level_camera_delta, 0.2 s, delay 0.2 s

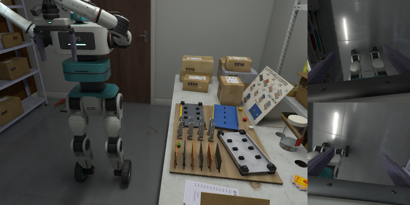R -790 196 1002, 0 100 0, -100 0 6, 128. L -413 231 913, 0 100 0, -100 0 5, 128. Base. Camera 684, 0 44 90, 100 -1 0

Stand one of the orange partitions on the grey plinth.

R500500500 L500500500 B528501535
